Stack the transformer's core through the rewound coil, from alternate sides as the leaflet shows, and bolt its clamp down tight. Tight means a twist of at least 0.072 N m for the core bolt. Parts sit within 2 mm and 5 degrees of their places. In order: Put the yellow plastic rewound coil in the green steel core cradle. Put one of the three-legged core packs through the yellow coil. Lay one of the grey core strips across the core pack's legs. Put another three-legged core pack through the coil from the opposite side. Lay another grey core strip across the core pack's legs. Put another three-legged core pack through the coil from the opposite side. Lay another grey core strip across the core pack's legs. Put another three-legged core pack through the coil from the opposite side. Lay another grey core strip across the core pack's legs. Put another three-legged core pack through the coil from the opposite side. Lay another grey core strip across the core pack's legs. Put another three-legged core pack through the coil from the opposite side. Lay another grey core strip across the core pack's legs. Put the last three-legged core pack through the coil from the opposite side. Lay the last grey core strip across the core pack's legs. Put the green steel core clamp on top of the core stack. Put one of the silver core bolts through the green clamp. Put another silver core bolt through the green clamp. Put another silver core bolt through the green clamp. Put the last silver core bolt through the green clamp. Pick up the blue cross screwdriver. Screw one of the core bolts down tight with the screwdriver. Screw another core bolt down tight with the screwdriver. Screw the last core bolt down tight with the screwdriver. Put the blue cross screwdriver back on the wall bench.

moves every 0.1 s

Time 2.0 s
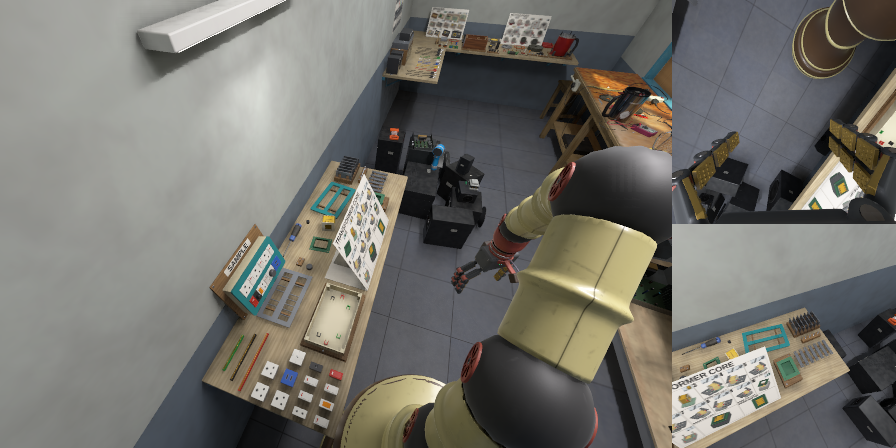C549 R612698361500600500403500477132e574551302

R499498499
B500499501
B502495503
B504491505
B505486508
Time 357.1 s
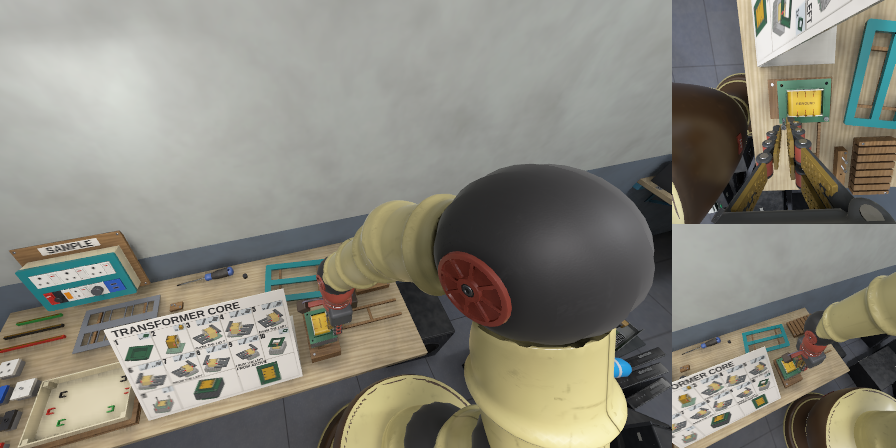C549 R501692324500600500474500596007e532535275

R501503499
hold
hold
hold
R502500499
R502502499
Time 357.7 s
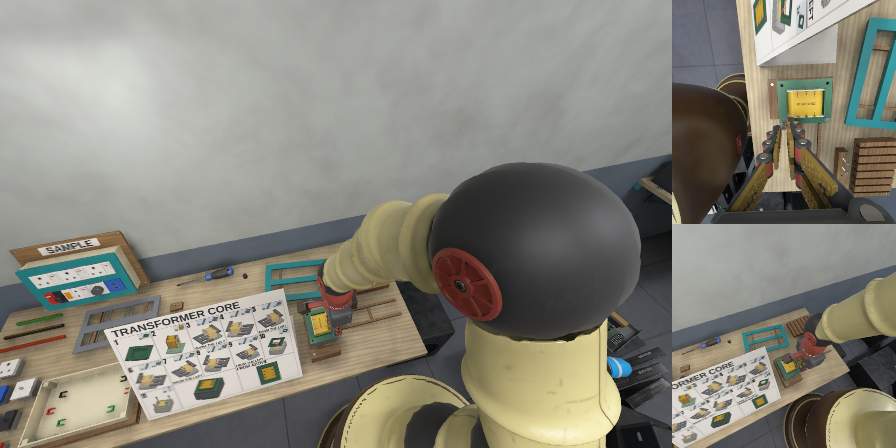C549 R501693324500600500474500596007e531536276

R501503499
R501503499
R501503500
R501503500
hold
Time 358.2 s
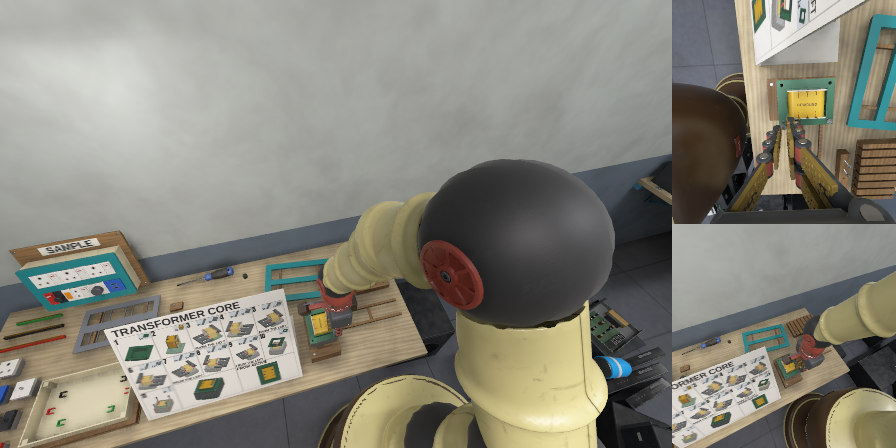C549 R501696324500600500474500596007e530537278

hold
hold
R501498499501500500507
hold
R501499499500500500500
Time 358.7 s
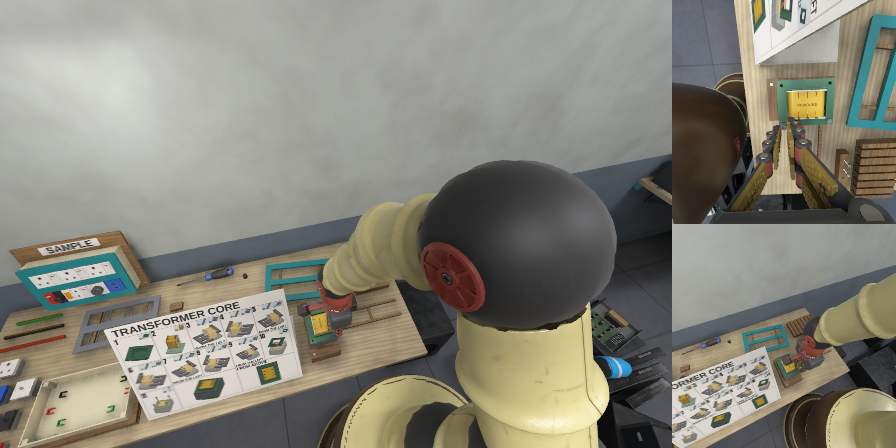C549 R501696324500600500474500596010e530537278

hold
hold
hold
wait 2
R505490505500500500507
R509483511
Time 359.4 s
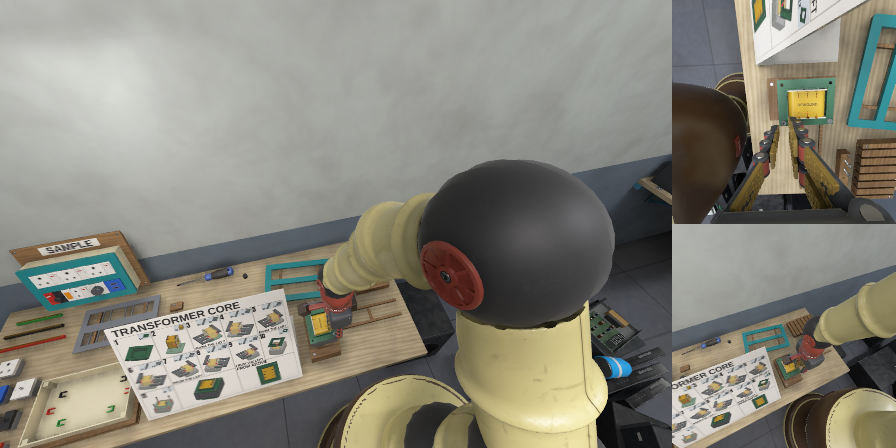C549 R502695324500600500474500596015e530537278

R513485519
R516494525500501500500
R516500530
R515501531
R516500531
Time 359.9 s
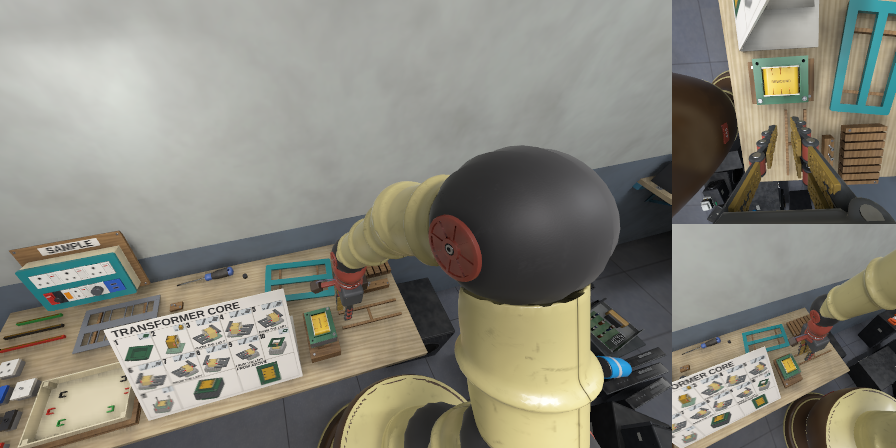C549 R508692338499600499475500597022e532537283

R516500530
R517502529
R518504528
R519505528
R520506527
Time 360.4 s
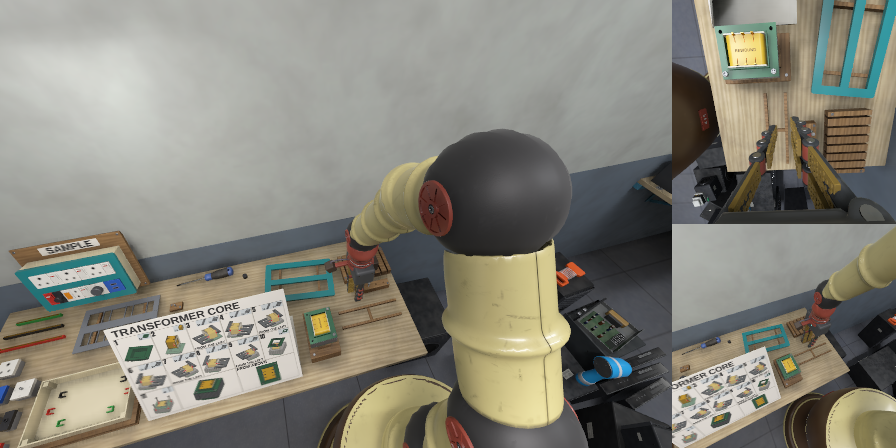C549 R517694353499600499474500597022e534540293

R521507526
R521507526
R520508526
R519510524
R516516519
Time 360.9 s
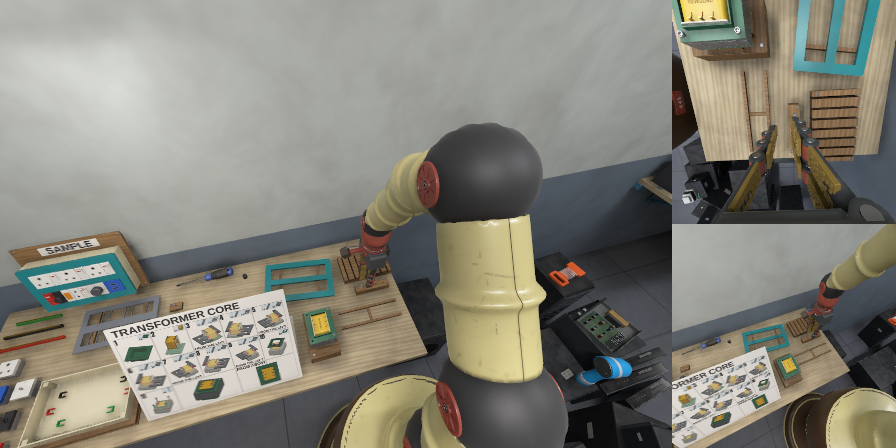C549 R527699366499600499475500597022e537546305

R512521514
R508522509
R505519506
R504513504
R503509502
